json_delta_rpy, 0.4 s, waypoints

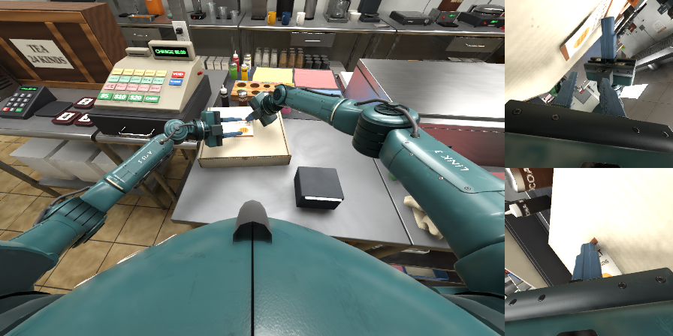R 699 14 71, 43 56 -71, -43 -56 -71, 0. L 589 50 115, 47 -85 -26, 51 2 86, 36. Base. Head 0 52. Camera 103 0 495, 62 0 -79, 0 -100 0

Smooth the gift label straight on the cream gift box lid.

{"right": {"position": {"x": -0.2, "y": 0.7, "z": -5.5}, "rotation": {"roll": -0.3, "pitch": 0.4, "yaw": 0.0}}, "left": {"position": {"x": -32.9, "y": 29.5, "z": 17.9}, "rotation": {"roll": 7.4, "pitch": -3.8, "yaw": -0.1}}, "base": {"forward": -0.1, "left": 0.0, "turn_left": 0.0}, "head": {"pan": -0.2, "tilt": -0.1}}
